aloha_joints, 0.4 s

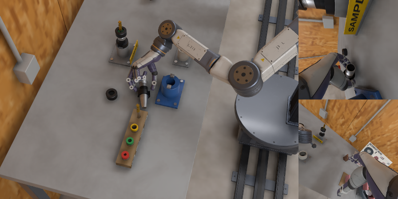R joints 116 16 -89 113 -100 93 -83, 450 37 298, 0 0 -100, 100 0 0, 96, tips 15 -12 123, 21 106 124, 4 106 125, -13 107 122, -28 104 102. L joints 51 46 -62 85 8 -91 35, 608 453 26, -22 70 -68, -96 -29 1, 48, tips 15 -15 124, 24 -78 125, 6 -78 125, -10 -40 66, -22 -39 60. Torso joints 731. Camera 366 1176 1184, 15 -50 -85, -97 -26 -2
[0.893, 0.796, -1.079, 1.475, 0.136, -1.597, 0.609, 0.50, 0.015, -0.015, 0.124, 0.024, -0.078, 0.125, 0.006, -0.078, 0.125, -0.010, -0.040, 0.066, -0.022, -0.039, 0.060, 2.022, 0.275, -1.549, 1.980, -1.754, 1.616, -1.442, 1.00, 0.015, -0.012, 0.123, 0.021, 0.106, 0.124, 0.004, 0.106, 0.125, -0.013, 0.107, 0.122, -0.028, 0.104, 0.102, 0.731]

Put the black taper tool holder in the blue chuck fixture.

[0.893, 0.796, -1.078, 1.475, 0.137, -1.596, 0.609, 0.36, 0.015, -0.022, 0.124, 0.024, -0.070, 0.125, 0.006, -0.069, 0.125, -0.010, -0.040, 0.067, -0.021, -0.039, 0.060, 2.022, 0.275, -1.549, 1.980, -1.754, 1.616, -1.442, 1.00, 0.015, -0.012, 0.123, 0.021, 0.106, 0.124, 0.004, 0.106, 0.125, -0.013, 0.107, 0.122, -0.028, 0.104, 0.102, 0.731]
